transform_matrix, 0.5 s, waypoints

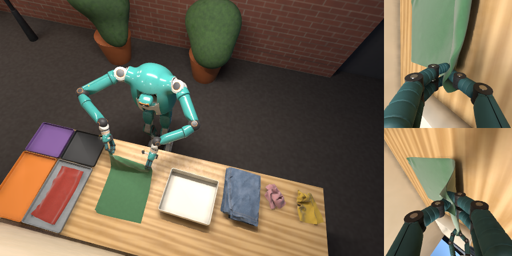R 578 -145 952, 62 36 -70, -77 12 -62, 0, tips 0 -3 145, 12 1 147, -12 4 147. L 618 155 912, 66 -17 -73, -75 -8 -65, 0, tips 0 6 146, 12 -5 148, -12 -5 146. Base. Camera 1055 523 2483, -48 -7 -87, -24 97 5
right matrix: 0.139 -0.775 0.617 0.578 -0.925 0.122 0.361 -0.145 -0.355 -0.621 -0.699 0.952; gripper: 0.000; thumb: 0.000 -0.003 0.145; index: 0.012 0.001 0.147; middle: -0.012 0.004 0.147
left matrix: -0.055 -0.752 0.657 0.618 -0.983 -0.076 -0.169 0.155 0.177 -0.655 -0.735 0.912; gripper: 0.000; thumb: 0.000 0.006 0.146; index: 0.012 -0.005 0.148; middle: -0.012 -0.005 0.146
base: 0.000 0.000 0.000

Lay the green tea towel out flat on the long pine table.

right matrix: 0.120 -0.806 0.579 0.490 -0.934 0.105 0.340 -0.146 -0.335 -0.582 -0.741 0.876; thumb: 0.000 0.022 0.129; index: 0.012 -0.021 0.134; middle: -0.012 -0.017 0.135
left matrix: -0.045 -0.789 0.613 0.547 -0.985 -0.066 -0.158 0.154 0.165 -0.611 -0.774 0.856; thumb: 0.000 -0.023 0.128; index: 0.012 0.018 0.135; middle: -0.012 0.015 0.135
